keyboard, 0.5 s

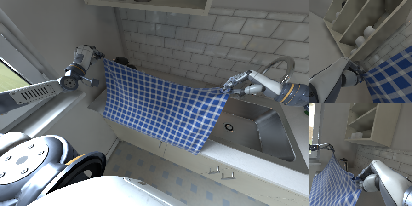R 277 283 287, -66 71 25, -27 -54 80, 0, tips 14 41 125, 22 50 126, 4 48 126, -12 47 122, -27 49 109. L -276 265 510, 16 46 87, -14 88 -44, 0, tips 15 -47 124, 28 -50 126, 3 -48 126, -13 -47 122, -28 -49 109. Head 22 52. Camera 1526, 0 79 61, 100 0 0

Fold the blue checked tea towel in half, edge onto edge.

R> d3 f11 w7 L> d3 f10 w7
